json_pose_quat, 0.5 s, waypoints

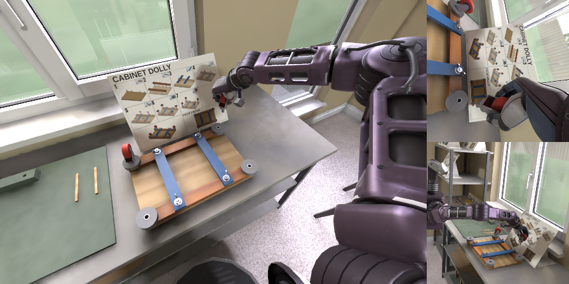R 621 -195 190, 30 -28 -91, 65 76 -2, 23, tips 13 22 104, 18 57 106, 4 57 105, -10 53 102, -23 53 92. Base. Head -15 49. Camera 127 -23 563, 63 -17 -75, -26 -97 0
{"arm": {"position": [0.621, -0.195, 0.190], "rotation": [0.196, 0.340, 0.916, -0.082], "gripper": 0.023, "thumb": [0.013, 0.022, 0.104], "index": [0.018, 0.057, 0.106], "middle": [0.004, 0.057, 0.105], "ring": [-0.010, 0.053, 0.102], "little": [-0.023, 0.053, 0.092]}, "base": [0.000, 0.000, 0.000], "head": [-0.261, 0.854]}

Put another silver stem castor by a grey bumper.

{"arm": {"position": [0.640, -0.185, 0.132], "rotation": [0.198, 0.380, 0.900, -0.083], "gripper": 0.008, "thumb": [0.014, 0.047, 0.094], "index": [0.017, 0.039, 0.100], "middle": [0.004, 0.052, 0.103], "ring": [-0.010, 0.049, 0.101], "little": [-0.023, 0.053, 0.091]}, "head": [-0.259, 0.854]}
